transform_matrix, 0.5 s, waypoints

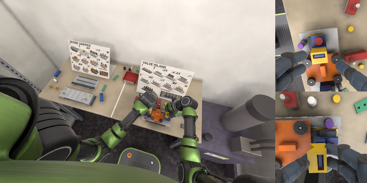R 457 -108 124, -1 1 -100, 7 -100 -1, 12, tips 0 -16 145, 12 13 145, -12 12 145. L 461 32 174, 0 0 -100, 97 -23 0, 44, tips 0 31 146, 12 -30 147, -12 -31 146. Base. Head 16 59. Camera 98 19 974, 49 14 -86, 28 -96 0
right matrix: 0.998 0.066 -0.010 0.457 0.066 -0.998 0.014 -0.108 -0.009 -0.014 -1.000 0.124; gripper: 0.012; thumb: 0.000 -0.016 0.145; index: 0.012 0.013 0.145; middle: -0.012 0.012 0.145
left matrix: 0.228 0.974 -0.003 0.461 0.974 -0.228 0.001 0.032 0.001 -0.003 -1.000 0.174; gripper: 0.044; thumb: 0.000 0.031 0.146; index: 0.012 -0.030 0.147; middle: -0.012 -0.031 0.146
base: 0.000 0.000 0.000
head: 0.281 1.029

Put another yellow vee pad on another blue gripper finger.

right matrix: 0.998 0.067 -0.008 0.458 0.067 -0.998 0.014 -0.109 -0.007 -0.014 -1.000 0.121; gripper: 0.019; thumb: 0.000 -0.021 0.145; index: 0.012 0.017 0.145; middle: -0.012 0.016 0.146
left matrix: 0.228 0.974 -0.003 0.460 0.974 -0.228 0.001 0.032 0.001 -0.003 -1.000 0.174; middle: -0.012 -0.030 0.146
